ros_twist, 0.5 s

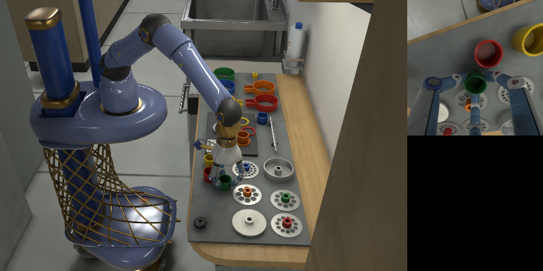R 462 -381 899, 0 0 -100, 72 69 0, 36, tips 0 -26 146, 24 13 146, -22 13 146. Base. Camera 430 -1274 1742, -3 80 -60, 100 4 0

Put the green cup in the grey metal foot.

twist: {linear: {x: 0.001, y: 0.032, z: 0.068}, angular: {x: 0.00, y: 0.00, z: 0.00}}
gripper: {position: 0.021}
thumb: {thumb_x: 0.000, thumb_y: 0.000, thumb_z: 0.000}
index: {index_x: 0.000, index_y: 0.000, index_z: 0.000}
middle: {middle_x: 0.000, middle_y: 0.000, middle_z: 0.000}
cmd_vel: {linear: {x: 0.000, y: 0.000}, angular: {z: 0.000}}
